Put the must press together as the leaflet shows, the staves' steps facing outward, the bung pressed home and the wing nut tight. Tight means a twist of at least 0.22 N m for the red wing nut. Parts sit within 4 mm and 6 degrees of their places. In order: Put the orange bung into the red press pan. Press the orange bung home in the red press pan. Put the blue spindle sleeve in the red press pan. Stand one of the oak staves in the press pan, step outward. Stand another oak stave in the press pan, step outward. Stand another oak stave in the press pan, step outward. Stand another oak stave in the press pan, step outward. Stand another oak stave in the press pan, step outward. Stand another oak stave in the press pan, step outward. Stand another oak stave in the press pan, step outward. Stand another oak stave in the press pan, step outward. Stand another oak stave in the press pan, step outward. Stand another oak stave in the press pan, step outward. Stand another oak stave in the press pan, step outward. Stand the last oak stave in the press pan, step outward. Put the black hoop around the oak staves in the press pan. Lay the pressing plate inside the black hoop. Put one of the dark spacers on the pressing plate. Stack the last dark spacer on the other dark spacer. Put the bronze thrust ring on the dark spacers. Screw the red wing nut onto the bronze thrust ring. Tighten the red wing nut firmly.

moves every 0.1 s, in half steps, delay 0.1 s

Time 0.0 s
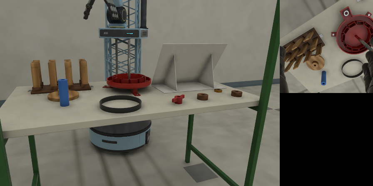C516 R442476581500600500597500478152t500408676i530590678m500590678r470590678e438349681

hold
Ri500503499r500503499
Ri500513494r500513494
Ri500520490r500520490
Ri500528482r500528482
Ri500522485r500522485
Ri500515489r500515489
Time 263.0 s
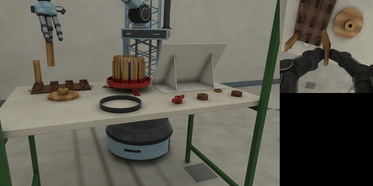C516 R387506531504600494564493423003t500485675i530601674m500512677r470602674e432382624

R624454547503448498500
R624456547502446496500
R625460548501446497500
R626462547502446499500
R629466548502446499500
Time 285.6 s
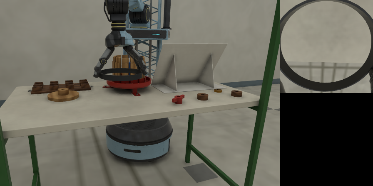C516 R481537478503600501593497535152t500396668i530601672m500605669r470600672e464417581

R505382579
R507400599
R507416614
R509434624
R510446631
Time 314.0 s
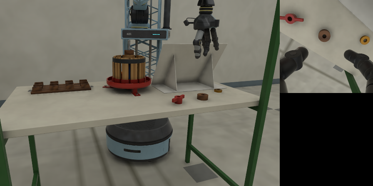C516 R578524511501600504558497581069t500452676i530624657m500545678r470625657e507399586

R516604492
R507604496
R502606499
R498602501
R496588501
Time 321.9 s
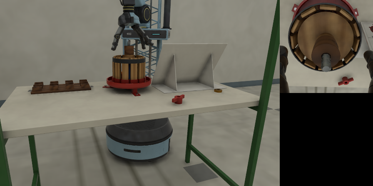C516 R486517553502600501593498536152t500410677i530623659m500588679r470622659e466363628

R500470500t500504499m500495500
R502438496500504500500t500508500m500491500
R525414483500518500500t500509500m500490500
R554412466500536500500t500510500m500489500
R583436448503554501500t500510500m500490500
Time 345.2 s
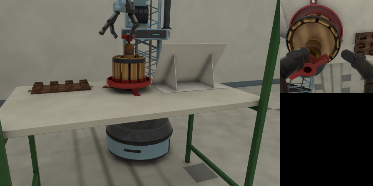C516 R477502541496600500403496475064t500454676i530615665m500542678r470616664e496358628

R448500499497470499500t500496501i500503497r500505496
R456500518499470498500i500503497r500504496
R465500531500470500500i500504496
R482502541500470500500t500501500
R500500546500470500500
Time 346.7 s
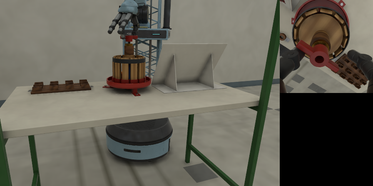C516 R487503547498600497451496413083t500445676i530625656m500552678r470625657e492355634

R511502437499472498500
R493500440499472498500
R476500451499470498500
R469500461500470500500t500502500
R459502479500470500500
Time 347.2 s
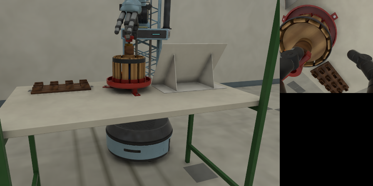C516 R489503533499600497476497403085t500444676i530625656m500552678r470625657e489360624

R455502494499470498500
R457500515497470499500t500502500
R463500530497470499500
R477500547500470500500
R491500557500470500500
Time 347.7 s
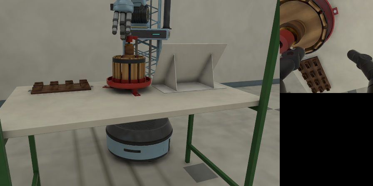C516 R479503532500600496502496400082t500446676i530625656m500552678r470625657e482361625

R510500561500470500500
R526500560500470500500
R542500554502470499500t500499499
R555502545502470499500
R567500532500470500500
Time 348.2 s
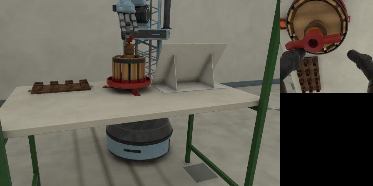C516 R482503546501600496528496404082t500447676i530625656m500552678r470625657e481356634

R572500517500470500500t500499500
R570500496500470500500t500499500
R565502482502470499500
R555502467502470499500
R541500457502472499500
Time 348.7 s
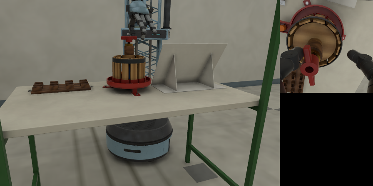C516 R499503549502600496553496415084t500445675i530625656m500552678r470625657e485355635

R522500451500472500500t500501501
R508502451499470498500
R487502456499470498500
R471502464499470498500
R459500479500470500500
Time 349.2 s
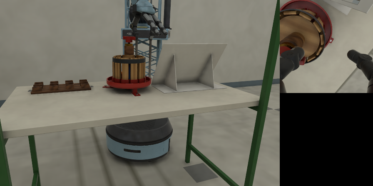C516 R504504538503600498573496432084t500445676i530625656m500552678r470625657e482360626

R453500495500470500500t500501500
R449500513498470501500
R450500529497470499500
R459500547499470498500
R470500559500470500500
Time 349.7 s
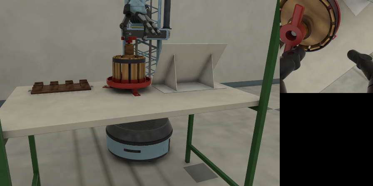C516 R493504538503600498588496453082t500447676i530625656m500552678r470625657e475361627

R487502569501470502500t500499500
R501500569500472500500
R505500547502482499500t500498500
R501500519
hold
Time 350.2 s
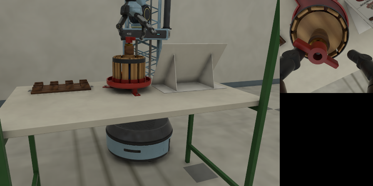C516 R490504553504600498597496476082t500447676i530625656m500552678r470625657e473356637

hold
hold
R515500526500488500500
R531500546500476500500e505486525
R549500554500470500500t500501500e509486528
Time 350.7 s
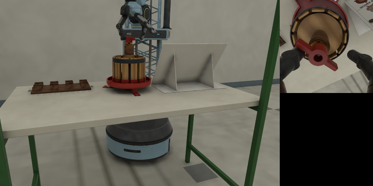C516 R490504554504600499597496478083t500445676i530625656m500552678r470625657e473356638

R554500541500470500500e511490517
R560502520500470500500
R558500504500470500500
R551500487502470499500
R539500471502470499500
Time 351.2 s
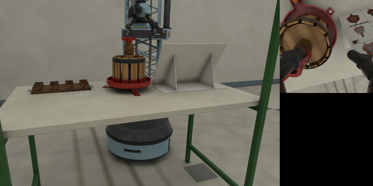C516 R504504563504600500600497505084t500445676i530625656m500552678r470625657e476354641

R523500460500470500500
R507502457500470500500t500502500
R488502457499470498500
R470502460499470498500
R454500471500470500500
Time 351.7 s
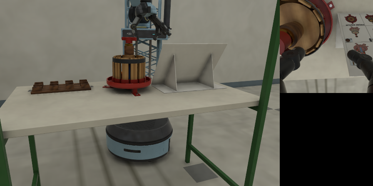C516 R508505554503600501595496531082t500447676i530625656m500552678r470625657e472358632

R446500481500470500500
R437502499500470500500t500499499
R434502516499470498500
R439500534499470498500
R445500547500470500500t500498500
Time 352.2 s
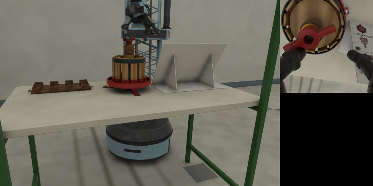C516 R495505551503600503584496555081t500448675i530625656m500552678r470625657e463361633

R457500554501470502500t500497500
R471500554500470500500
R483500546500472500500
R489500537500474500500
R495500521500482500500
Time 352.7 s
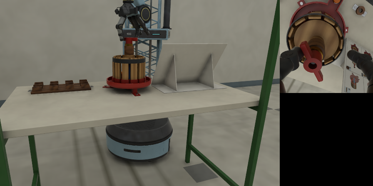C516 R485505563503600503566496575084t500444675i530625656m500552678r470625657e458358643

R498500504t500501501m500498500
R503502483m500495500
R507502464m500494500
R508502451m500491500
R508502451m500494500
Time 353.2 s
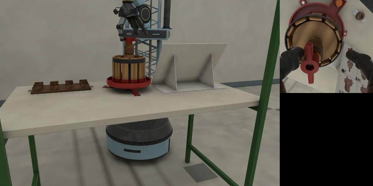C516 R485505562503600503560496580080t500445676i530625656m500549678r470625657e457358642

R507502461m500495500
R504502471m500495500
R503500483t500504500i500498502m500494499r500499501
Rt500501500i500499500m500499500r500500501
Rt500504500m500499500
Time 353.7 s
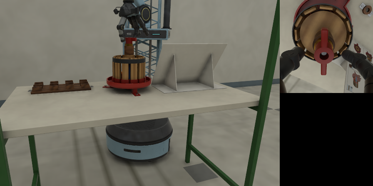C516 R486506553503600503560496580071t500445676i530625657m500540678r470625657e456362635

Rt500506500
Rt500510500m500499500
Rt500507500
Rt500506499i500503497m500488498r500499501
Rt500501500i500505495m500499500r500501499
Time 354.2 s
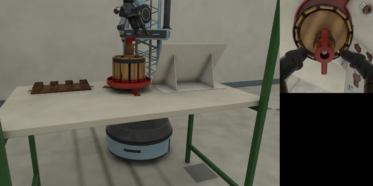C516 R486506553502600503560496580062t500454676i530619662m500539678r470623658e456362635

Rt500503500i500506495m500499500
Rt500506500m500500501
Rt500510500m500494500r500502498
Rt500512500m500490500
Rt500512500m500495500
